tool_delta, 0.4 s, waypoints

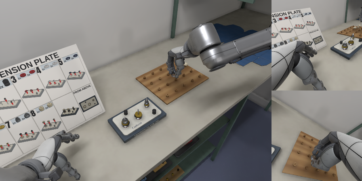R 147 479 621, 1 100 0, -39 0 92, 16, tips 16 34 135, 25 66 136, 7 66 135, -11 45 64. L -206 523 277, 38 89 26, 31 14 -94, 104, tips 9 10 133, 25 -112 135, 6 -113 135, -11 -113 131. Base. Camera 601, -3 68 73, 100 4 0

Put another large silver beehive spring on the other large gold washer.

R608458499500500443485t500507498i499495498m500498499r500500500 L500500500 B500500500
